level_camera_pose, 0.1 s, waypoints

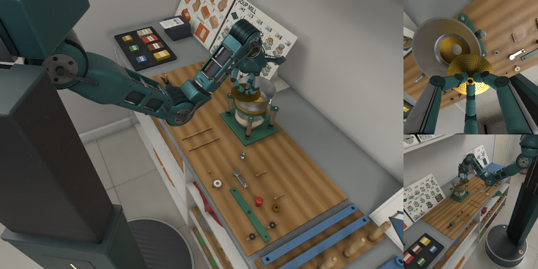R 152 633 748, -1 100 0, -57 0 -82, 10, tips 0 -14 151, 11 6 151, -11 7 151. Base. Camera 864, 0 76 65, 100 0 0
R538658437499600500443500418010t500500500i500500500m500500500 B500500500

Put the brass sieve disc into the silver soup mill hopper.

R548666449500600500445500416015t500523486i473483479m528483478
